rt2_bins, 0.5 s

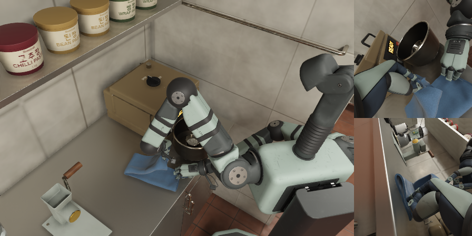R 284 335 14, 28 49 -83, -6 87 49, 0, tips 18 37 68, 14 40 105, 5 37 63, -8 34 56. L 323 385 134, 0 0 -100, -84 54 0, 0, tips 14 -29 105, 16 -45 106, 5 -38 53, -8 -36 47. Camera -389 519 1086, 69 -17 -71, -19 -98 5

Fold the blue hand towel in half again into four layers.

0 128 128 128 128 128 128 255 128 128 128 128 128 128 128 128 128 128 128 128 126 125 128 128 128 128 255 128 128 128 128 128 128 128 128 128 128 128 128
